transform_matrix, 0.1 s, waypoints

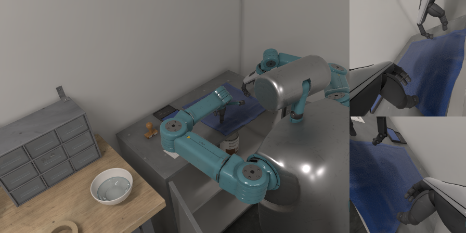R 562 -305 855, -14 -9 -99, 94 29 -17, 40, tips 15 19 124, 21 74 125, 4 74 125. L 562 -66 855, 3 -4 -100, -87 49 -4, 40, tips 15 -19 124, 21 -74 125, 4 -75 125. Camera -230 709 1735, 66 -44 -61, -63 -77 -12
right matrix: -0.297 0.944 -0.144 0.562 0.954 0.286 -0.093 -0.305 -0.047 -0.165 -0.985 0.855; gripper: 0.040; thumb: 0.015 0.019 0.124; index: 0.021 0.074 0.125; middle: 0.004 0.074 0.125
left matrix: -0.491 -0.871 0.028 0.562 -0.871 0.490 -0.038 -0.066 0.020 -0.043 -0.999 0.855; gripper: 0.040; thumb: 0.015 -0.019 0.124; index: 0.021 -0.074 0.125; middle: 0.004 -0.075 0.125

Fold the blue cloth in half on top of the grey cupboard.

right matrix: -0.139 0.987 -0.086 0.594 0.990 0.136 -0.039 -0.304 -0.027 -0.090 -0.996 0.858; index: 0.021 0.075 0.125; middle: 0.004 0.075 0.125
left matrix: -0.291 -0.957 0.016 0.597 -0.957 0.291 -0.015 -0.072 0.009 -0.020 -1.000 0.859
